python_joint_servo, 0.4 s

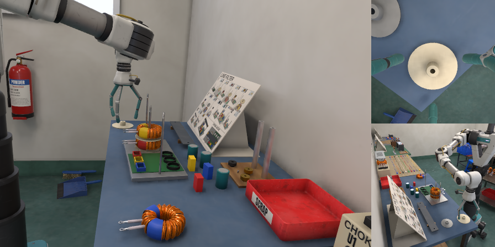R joints 75 -4 -90 66 -106 85 76, 478 202 42, 0 0 -100, -100 9 0, 104, tips 0 -58 200, 50 29 200, -51 29 199. Torso joints 412. Base. Camera 97 -971 373, 50 82 -27, 86 -50 9
arm.servo_j([1.301, -0.068, -1.563, 1.154, -1.843, 1.479, 1.320])
arm.gripper.move(0.104)
arm.move_thumb(0.000, -0.058, 0.200)
arm.move_index(0.050, 0.029, 0.200)
arm.move_middle(-0.051, 0.029, 0.199)
torso.move(0.412)
base.move(0.000, 0.000, 0.000)

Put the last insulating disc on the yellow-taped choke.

arm.servo_j([1.299, -0.064, -1.564, 1.158, -1.844, 1.477, 1.320])
arm.move_middle(-0.050, 0.029, 0.199)
